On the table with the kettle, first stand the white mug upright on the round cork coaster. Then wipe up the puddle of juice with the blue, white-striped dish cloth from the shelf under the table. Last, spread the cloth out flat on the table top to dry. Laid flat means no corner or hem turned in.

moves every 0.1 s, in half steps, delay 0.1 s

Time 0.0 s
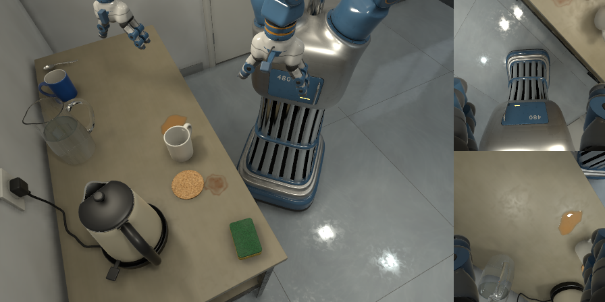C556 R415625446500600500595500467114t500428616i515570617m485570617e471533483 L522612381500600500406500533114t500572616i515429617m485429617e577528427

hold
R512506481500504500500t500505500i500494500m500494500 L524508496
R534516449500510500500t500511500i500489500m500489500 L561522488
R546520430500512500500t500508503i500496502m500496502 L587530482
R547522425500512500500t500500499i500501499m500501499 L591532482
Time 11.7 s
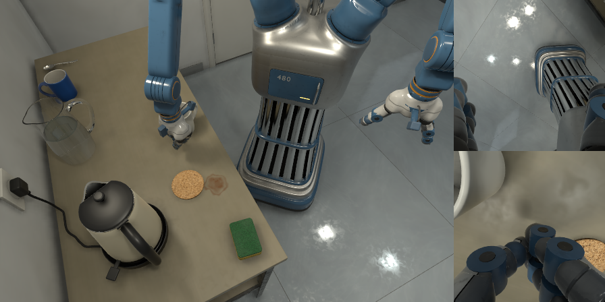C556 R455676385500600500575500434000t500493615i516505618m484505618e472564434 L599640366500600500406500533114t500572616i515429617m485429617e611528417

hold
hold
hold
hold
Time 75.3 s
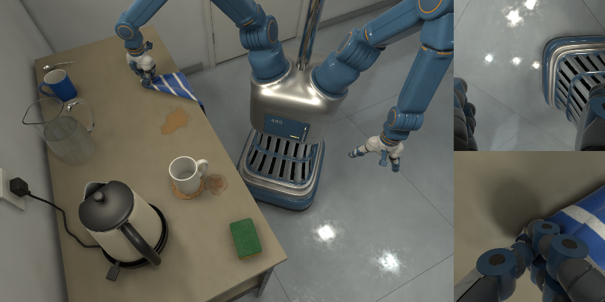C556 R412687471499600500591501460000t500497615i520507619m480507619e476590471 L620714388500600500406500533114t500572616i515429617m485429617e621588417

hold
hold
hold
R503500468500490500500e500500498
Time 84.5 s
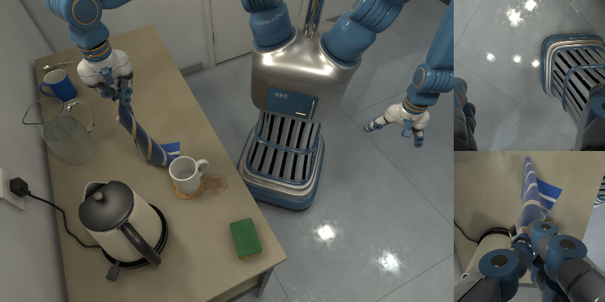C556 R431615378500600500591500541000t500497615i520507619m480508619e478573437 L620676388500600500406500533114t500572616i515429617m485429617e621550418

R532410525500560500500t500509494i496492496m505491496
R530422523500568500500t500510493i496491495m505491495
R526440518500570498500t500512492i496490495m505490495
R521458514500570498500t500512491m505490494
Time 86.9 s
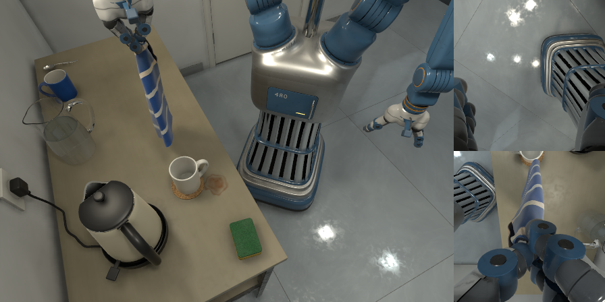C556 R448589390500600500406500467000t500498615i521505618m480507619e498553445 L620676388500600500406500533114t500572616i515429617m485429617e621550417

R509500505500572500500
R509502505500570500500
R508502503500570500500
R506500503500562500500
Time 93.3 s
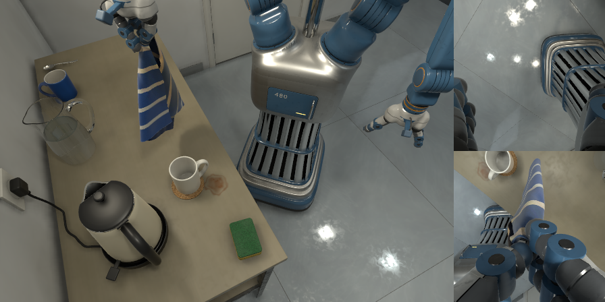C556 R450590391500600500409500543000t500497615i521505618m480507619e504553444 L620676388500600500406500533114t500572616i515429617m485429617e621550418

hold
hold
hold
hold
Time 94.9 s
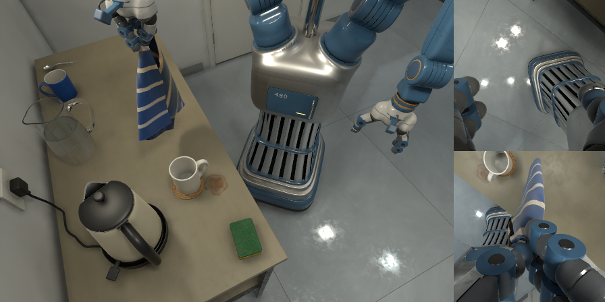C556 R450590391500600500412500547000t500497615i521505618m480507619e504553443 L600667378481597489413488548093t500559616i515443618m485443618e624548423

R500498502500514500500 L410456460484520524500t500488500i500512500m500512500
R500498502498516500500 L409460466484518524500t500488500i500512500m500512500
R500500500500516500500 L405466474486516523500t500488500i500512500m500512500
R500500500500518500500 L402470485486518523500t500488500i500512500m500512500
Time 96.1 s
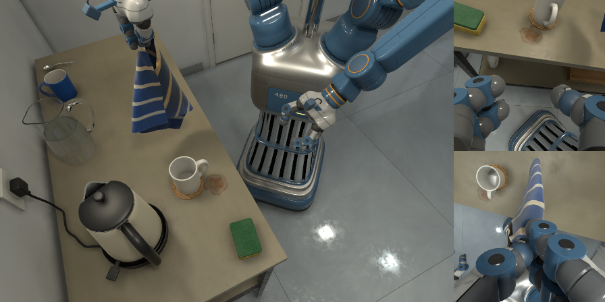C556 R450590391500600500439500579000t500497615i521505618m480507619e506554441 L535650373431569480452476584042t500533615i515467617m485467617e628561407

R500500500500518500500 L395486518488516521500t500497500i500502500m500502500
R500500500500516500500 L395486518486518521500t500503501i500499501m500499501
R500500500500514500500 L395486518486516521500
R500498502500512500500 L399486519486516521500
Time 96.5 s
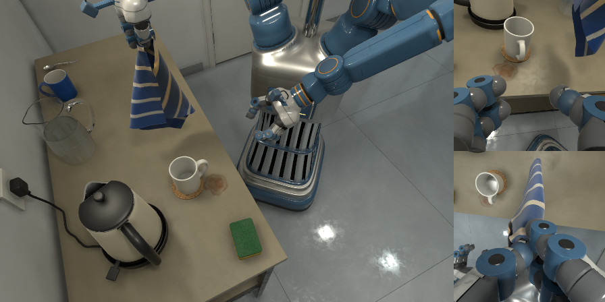C556 R450590391500600500450500587000t500497615i521505618m480507619e507554441 L512647377418555484467478592041t500532615i515468617m485468617e622573395

R500498502500510500500 L413488516486518523500
R500500502500510500500 L425492513484520526500
R502500500 L419494511484520524500
R502498500500504500500 L407494512486518521500
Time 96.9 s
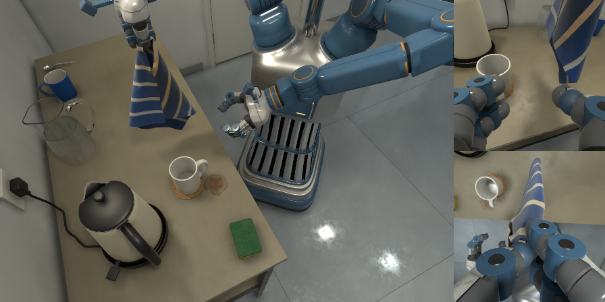C556 R450590391500600500457500590000t500497615i521505618m480507619e507554440 L493644380408539491483485597043t500534616i515468618m485468618e614590384

L403498513486518523500
L407502510484520526500
L418504507484520526500
L434504506486518523500
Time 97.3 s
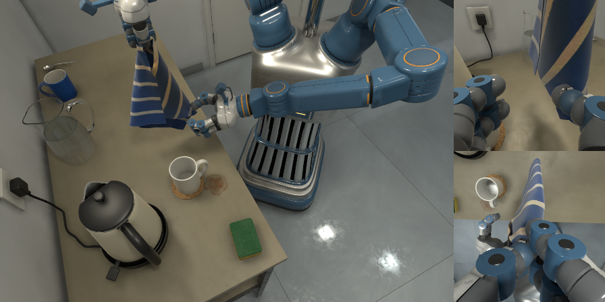C556 R450590391500600500458500591000t500497615i521505618m480507619e507554440 L472644382402522501500495600043t500534616i515468618m485468618e601610379

L462504505491510513500
hold
L500498502500500502500
hold
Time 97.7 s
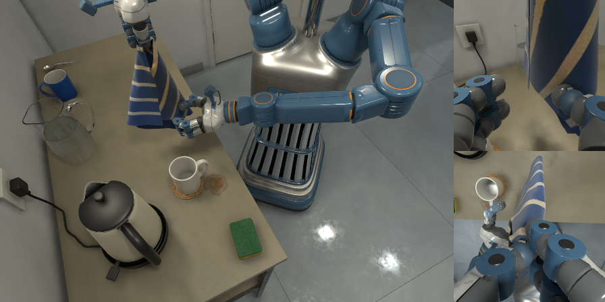C556 R450590391500600500458500591000t500497615i521505618m480507619e507554440 L465644383401514507507500600043t500534616i515468618m485468618e595624379

hold
hold
hold
hold
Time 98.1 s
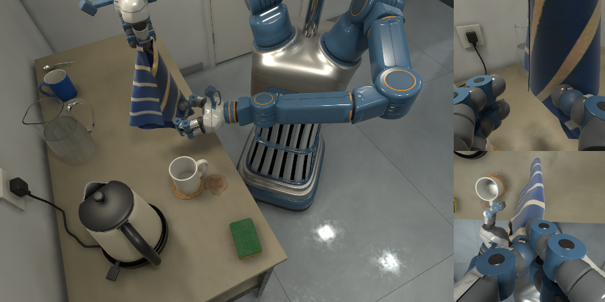C556 R450590391500600500458500591000t500497615i521505618m480507619e507554440 L465644383401514507507500600043t500534616i515468618m485468618e595625379

hold
hold
hold
hold
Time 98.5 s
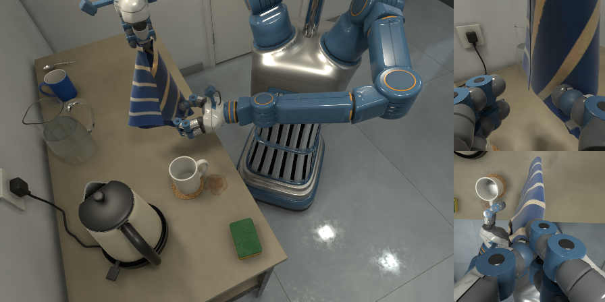C556 R450590391500600500458500591000t500497615i521505618m480507619e507554440 L465645383401514507507500600043t500534616i515468618m485468618e595625379

hold
hold
hold
hold
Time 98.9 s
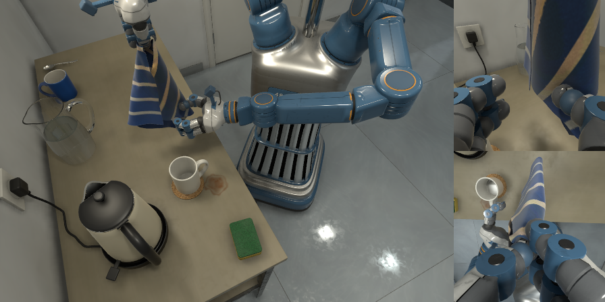C556 R450590391500600500458500591000t500497615i521505618m480507619e507554440 L465645383401514507507500600043t500534616i515468618m485468618e595625379

hold
hold
hold
hold
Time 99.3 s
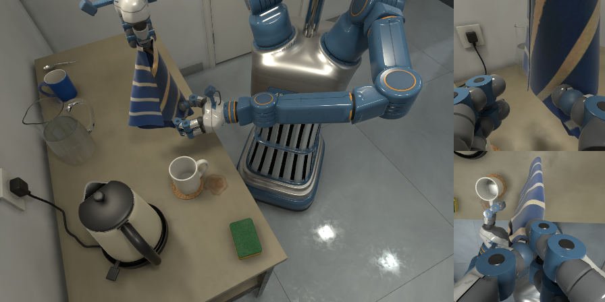C556 R450590391500600500458500591000t500497615i521505618m480507619e507554440 L465644383401514507507500600043t500534616i515468618m485468618e595625379

hold
hold
hold
hold
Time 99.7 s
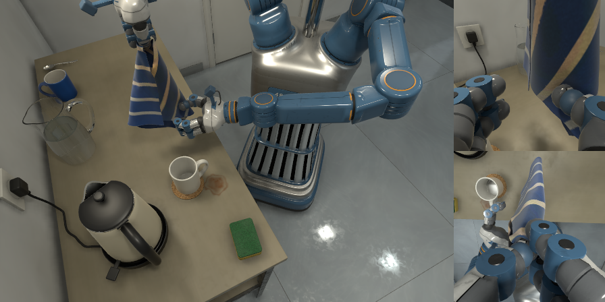C556 R450590391500600500458500591000t500497615i521505618m480507619e507554440 L465644383401514507507500600043t500534616i515468618m485468618e595625379

hold
hold
hold
hold
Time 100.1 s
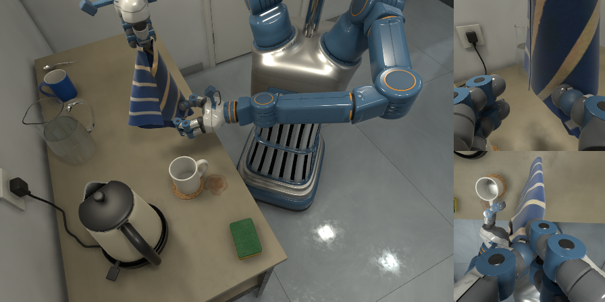C556 R450590391500600500458500591000t500497615i521505618m480507619e507554440 L465644383401514507507500600043t500534616i515468618m485468618e595625379

hold
hold
hold
hold
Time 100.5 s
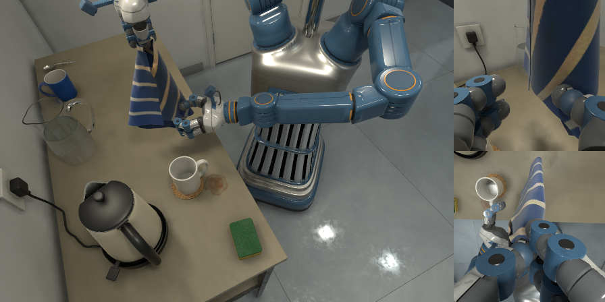C556 R450590391500600500458500591000t500497615i521505618m480507619e507554440 L465644383401514507507500600043t500534616i515468618m485468618e595625379

hold
hold
hold
hold
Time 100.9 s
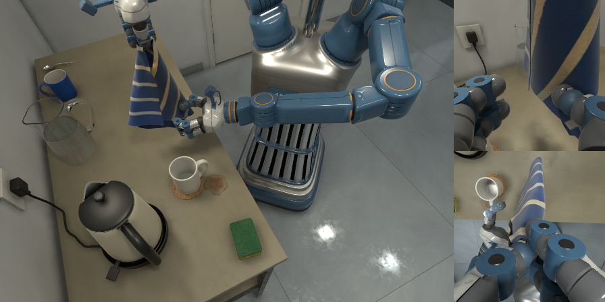C556 R450590391500600500458500591000t500497615i521505618m480507619e507554440 L465644383401514507507500600043t500534616i515468618m485468618e595625379

hold
hold
hold
hold
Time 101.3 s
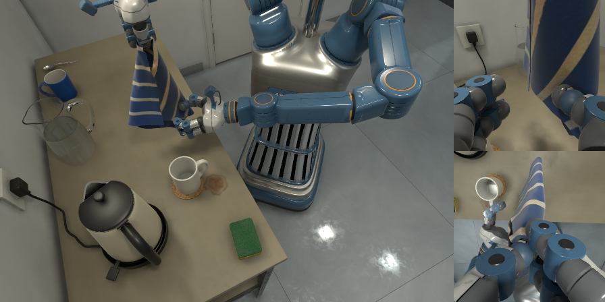C556 R450590391500600500458500591000t500497615i521505618m480507619e507554440 L465644383401514507507500600043t500534616i515468618m485468618e595625379

hold
hold
hold
hold
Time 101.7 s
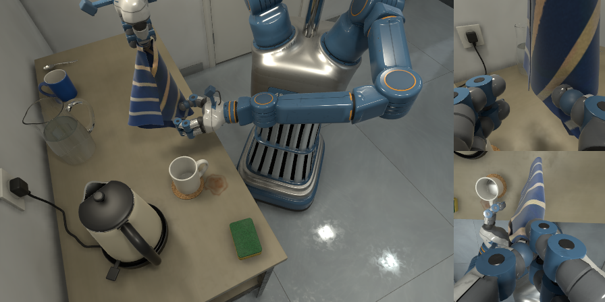C556 R450590391500600500458500591000t500497615i521505618m480507619e507554440 L465644383401514507507500600043t500534616i515468618m485468618e595625379

hold
hold
hold
hold
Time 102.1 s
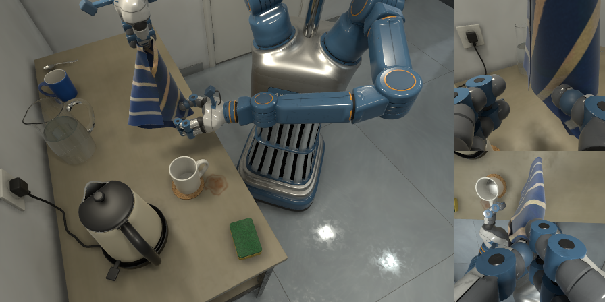C556 R450590391500600500458500591000t500497615i521505618m480507619e507554440 L465644383401514507507500600043t500534616i515468618m485468618e595625379

hold
hold
hold
hold
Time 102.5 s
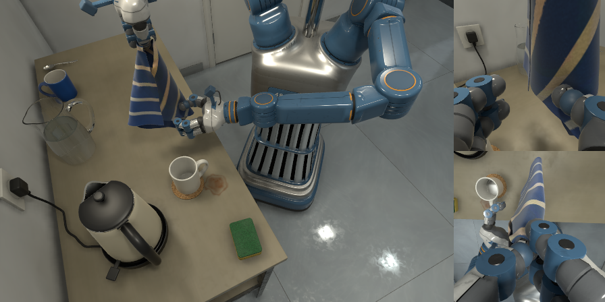C556 R450590391500600500458500591000t500497615i521505618m480507619e507554440 L465644383401514507507500600043t500534616i515468618m485468618e595625379

hold
hold
hold
hold
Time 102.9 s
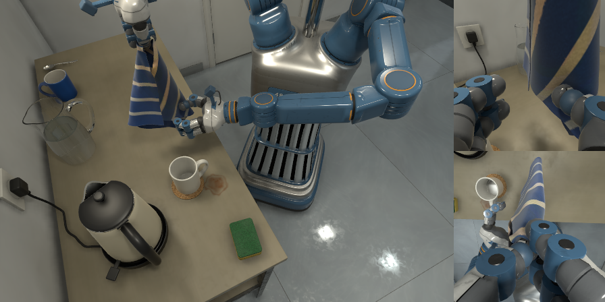C556 R450590391500600500458500591000t500497615i521505618m480507619e507554440 L465644383401514507507500600043t500534616i515468618m485468618e595625379

hold
hold
hold
hold
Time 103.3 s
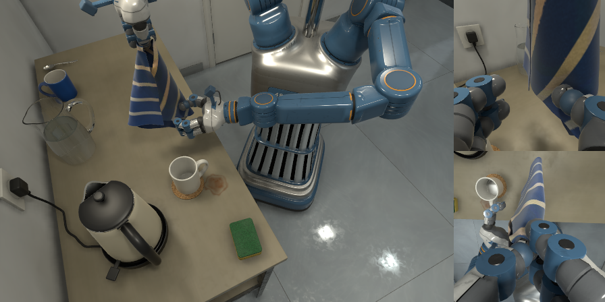C556 R450590391500600500458500591000t500497615i521505618m480507619e507554440 L465644383401514507507500600043t500534616i515468618m485468618e595625379

hold
hold
hold
hold
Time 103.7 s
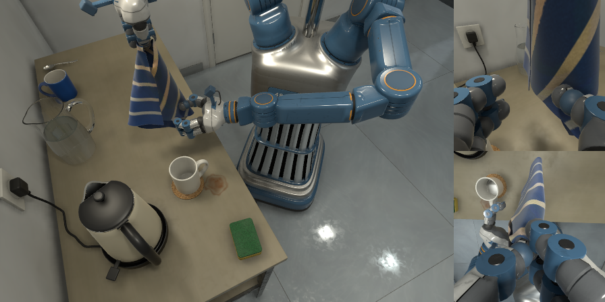C556 R450590391500600500458500591000t500497615i521505618m480507619e507554440 L465644383401514507507500600043t500534616i515468618m485468618e595625379

hold
hold
hold
hold
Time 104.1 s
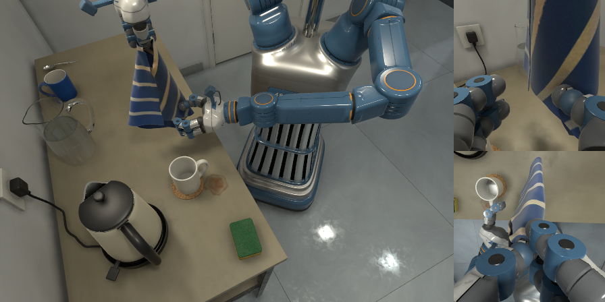C556 R450590391500600500458500591000t500497615i521505618m480507619e507554440 L465644383401514507507500600043t500534616i515468618m485468618e595625379

hold
hold
hold
hold
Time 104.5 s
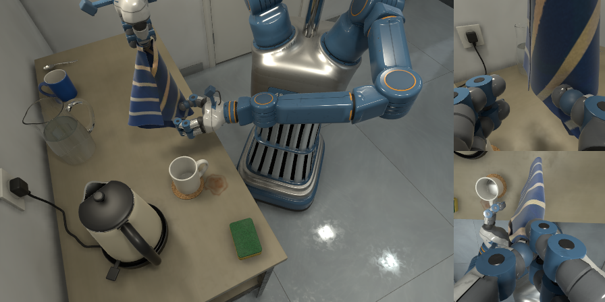C556 R450590391500600500458500591000t500497615i521505618m480507619e507554440 L465644383401514507507500600043t500534616i515468618m485468618e595625379

hold
hold
hold
hold
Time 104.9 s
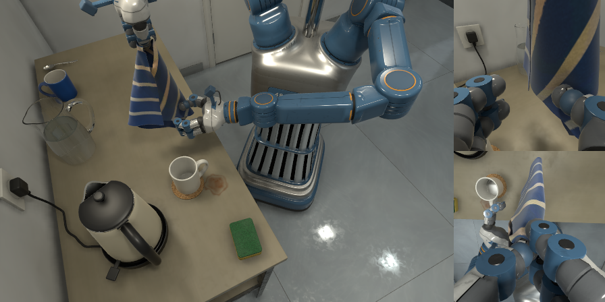C556 R450590391500600500458500591000t500497615i521505618m480507619e507554440 L465644383401514507507500600043t500534616i515468618m485468618e595625379

hold
hold
hold
hold
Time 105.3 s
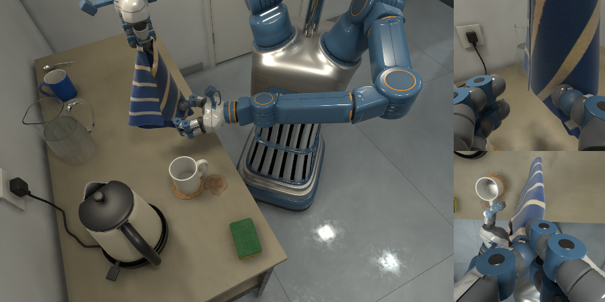C556 R450590391500600500458500591000t500497615i521505618m480507619e507554440 L465644383401514507507500600043t500534616i515468618m485468618e595625379

hold
hold
hold
hold
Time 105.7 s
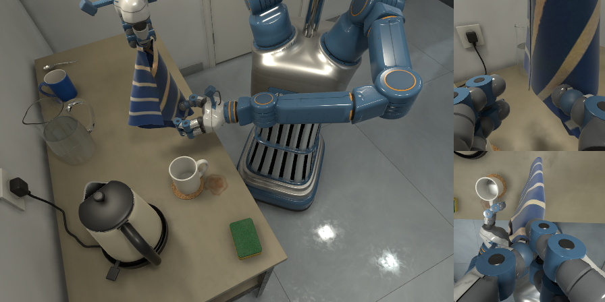C556 R450590391500600500458500591000t500497615i521505618m480507619e507554440 L465644383401514507507500600043t500534616i515468618m485468618e595625379

hold
hold
hold
hold
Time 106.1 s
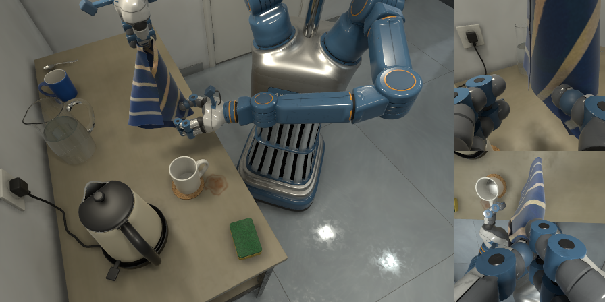C556 R450590391500600500458500591000t500497615i521505618m480507619e507554440 L465644383401514507507500600043t500534616i515468618m485468618e595625379

hold
R500500502500504500500 L507506507500498498500t500504500i500496500m500496500
R500500502500510500500 L516514517500494498500t500510500i500490500m500490500
R500498500500516500500 L524524526500490496500t500512500i500488500m500488500
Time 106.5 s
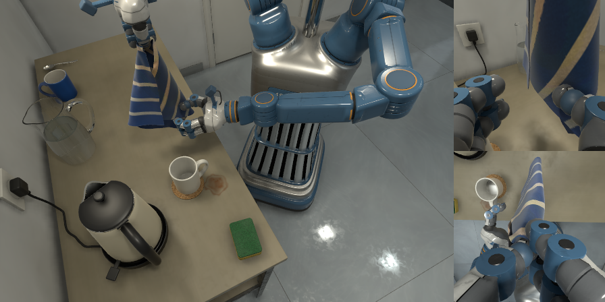C556 R450590391500600500460500592000t500497615i521505618m480507619e507554440 L466646384401515505505500600046t500536616i515466618m485466618e595625379

R500498500500524500500 L533532533499486494500t500509500
R500500502500530500500 L535534535499484494500e514478497
R502500502500534500500e507504491 L533532533499486494500e508482499
R500498500500536500500 L525524528499488494500e502492500
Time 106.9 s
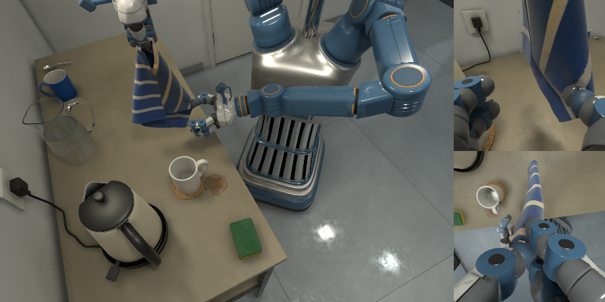C556 R450590391500600500479500598000t500497615i521505618m480507619e507556439 L473653391402518495495500600066t500545616i515456618m485456618e599622379

R500498500498536500500 L518516518500492496500e502496500
R500502502500536500500 L509512511e500500500
R500498500500534500500
R500498500500530500500
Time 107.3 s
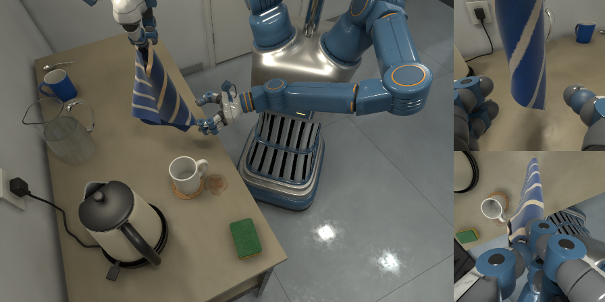C556 R450590391500600500507500600000t500497615i521505618m480507619e509556438 L476656394403521490490501599067t500546616i515456618m485456618e600621379

R502498502500526500500
R500500502500520500500
R500500502500512500500
hold
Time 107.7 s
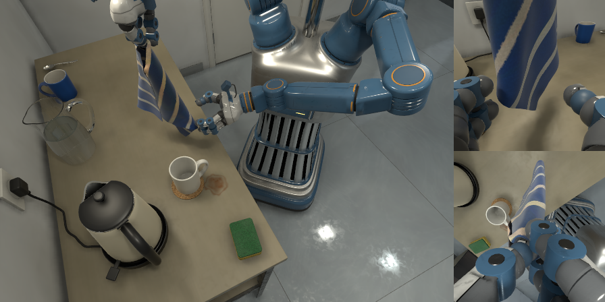C556 R450590391500600500525500597000t500497615i521505618m480507619e509557437 L476656394403521490490501599067t500546616i515456618m485456618e600621379

hold
R502498500500500500500
hold
hold
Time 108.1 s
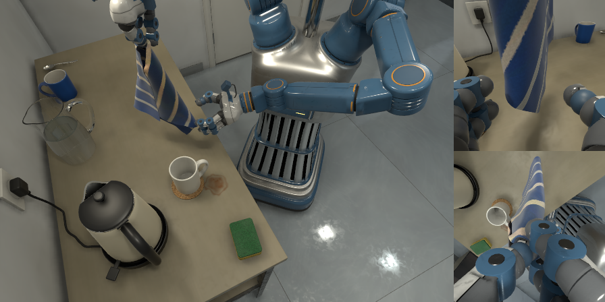C556 R450590391500600500526500597000t500497615i521505618m480507619e509557437 L476656394403521490490501599067t500546616i515456618m485456618e600621379

hold
hold
hold
hold
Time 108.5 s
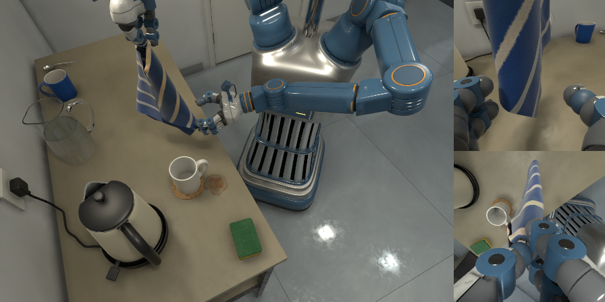C556 R450590391500600500526500597000t500497615i521505618m480507619e509557436 L476656394403521490490501599067t500546616i515456618m485456618e600621379

hold
hold
hold
hold
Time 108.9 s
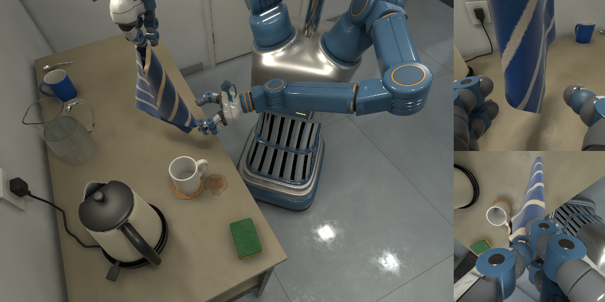C556 R450590391500600500526500597000t500497615i521505618m480507619e509557437 L476656394403521490490501599067t500546616i515456618m485456618e600621379

hold
hold
hold
hold
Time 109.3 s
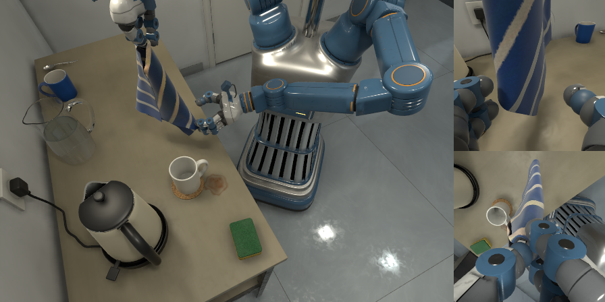C556 R450590391500600500526500597000t500497615i521505618m480507619e509557437 L476656394403521490490501599067t500546616i515456618m485456618e600621379

hold
hold
hold
hold
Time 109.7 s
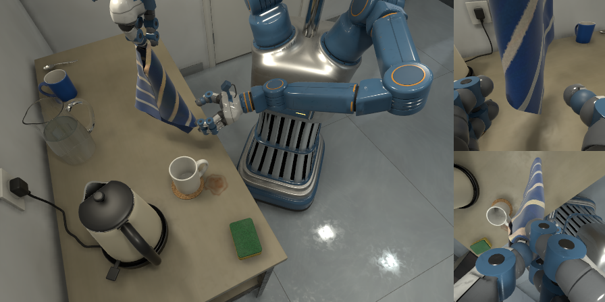C556 R450590391500600500526500597000t500497615i521505618m480507619e509557437 L476656394403521490490501599067t500546616i515456618m485456618e600621379

hold
hold
hold
hold
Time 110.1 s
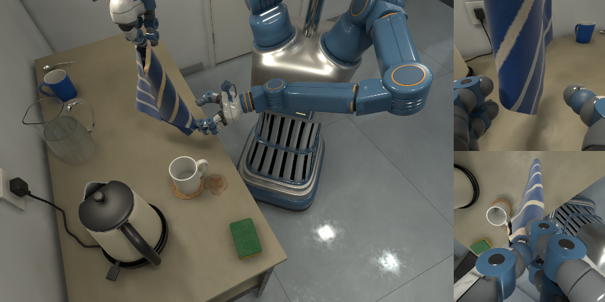C556 R450590391500600500526500597000t500497615i521505618m480507619e509557437 L476656394403521490490501599067t500546616i515456618m485456618e600621379

hold
hold
hold
hold
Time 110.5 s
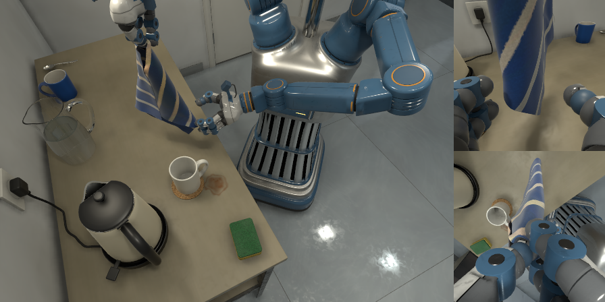C556 R450590391500600500526500597000t500497615i521505618m480507619e509557437 L476656394403521490490501599067t500546616i515456618m485456618e600621379

hold
hold
hold
hold
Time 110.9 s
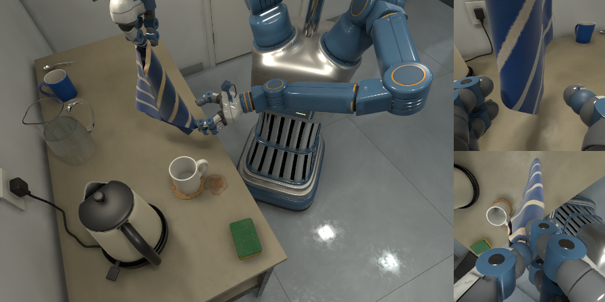C556 R450590391500600500526500597000t500497615i521505618m480507619e509557437 L476656394403521490490501599067t500546616i515456618m485456618e600621379

hold
hold
hold
hold
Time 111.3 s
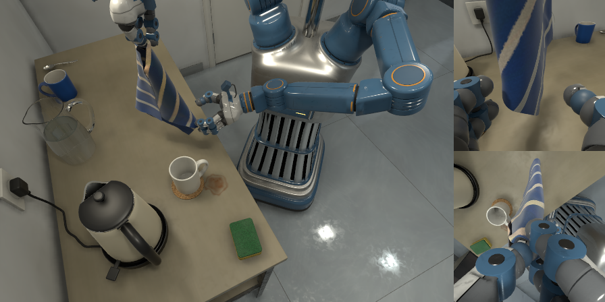C556 R450590391500600500526500597000t500497615i521505618m480507619e509557437 L476656394403521490490501599067t500546616i515456618m485456618e600621379

hold
hold
hold
hold
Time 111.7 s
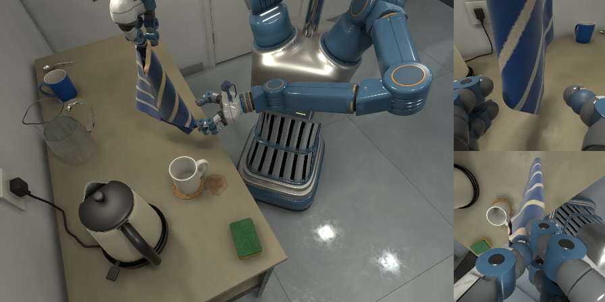C556 R450590391500600500526500597000t500497615i521505618m480507619e509557437 L476656394403521490490501599067t500546616i515456618m485456618e600621379

hold
hold
hold
hold
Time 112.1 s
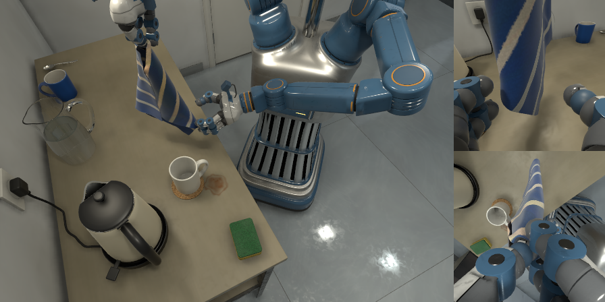C556 R450590391500600500526500597000t500497615i521505618m480507619e509557437 L476656394403521490490501599067t500546616i515456618m485456618e600621379

hold
hold
hold
hold
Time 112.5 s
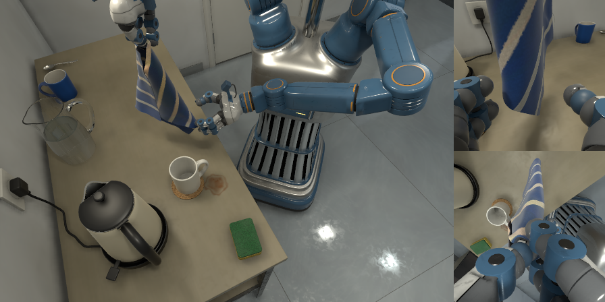C556 R450590391500600500526500597000t500497615i521505618m480507619e509557437 L476656394403521490490501599067t500546616i515456618m485456618e600621379

hold
hold
hold
hold
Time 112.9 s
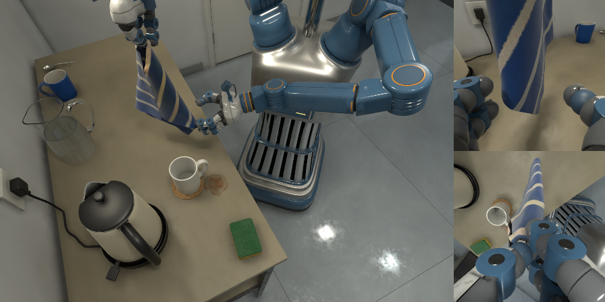C556 R450590391500600500526500597000t500497615i521505618m480507619e509557437 L476656394403521490490501599067t500546616i515456618m485456618e600621379

hold
hold
hold
hold
